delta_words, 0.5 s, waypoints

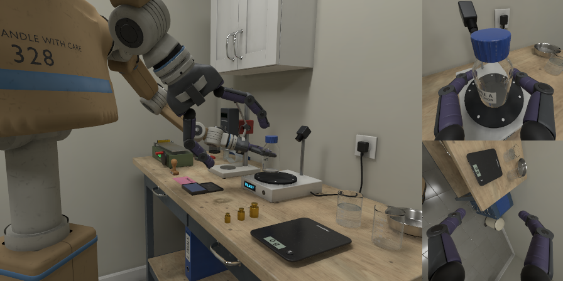R 42 74 490, 60 74 31, 79 -61 -5, 99, tips 0 -58 146, 0 57 147. L 238 217 1126, 96 26 4, 4 0 -100, 61, tips 0 40 145, 0 -38 147. Camera 380, 0 15 99, 100 -1 0

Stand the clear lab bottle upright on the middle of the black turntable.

R right 0 open 1t500500500i500500500 L right 18 down 11 away 1 tipaway 0 close 15t500471493i500546482
